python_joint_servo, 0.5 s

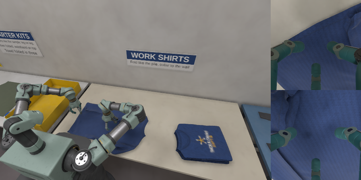R joints 98 34 -107 116 -117 90 111, 437 -134 80, 1 0 -100, -55 84 0, 72, tips 0 -44 146, 38 22 147, -38 22 146. L joints 109 35 -125 102 -100 75 43, 503 207 79, 1 0 -100, 100 7 1, 44, tips 0 30 146, 26 -15 146, -26 -15 146. Torso joints 328. Base. Camera -148 -550 1045, 72 22 -66, 25 -97 -4
right.servo_j([1.705, 0.592, -1.865, 2.021, -2.040, 1.573, 1.940])
right.gripper.move(0.072)
right.move_thumb(0.000, -0.044, 0.146)
right.move_index(0.038, 0.022, 0.147)
right.move_middle(-0.038, 0.022, 0.146)
left.servo_j([1.896, 0.616, -2.186, 1.776, -1.753, 1.306, 0.745])
left.gripper.move(0.044)
left.move_thumb(0.000, 0.030, 0.146)
left.move_index(0.026, -0.015, 0.146)
left.move_middle(-0.026, -0.015, 0.146)
torso.move(0.328)
base.move(0.000, 0.000, 0.000)

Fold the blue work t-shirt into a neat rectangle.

right.servo_j([1.733, 0.588, -1.867, 2.037, -2.013, 1.577, 1.950])
right.move_thumb(0.000, -0.044, 0.147)
right.move_middle(-0.038, 0.022, 0.147)
left.servo_j([1.922, 0.628, -2.184, 1.804, -1.746, 1.326, 0.758])
left.move_index(0.026, -0.016, 0.146)
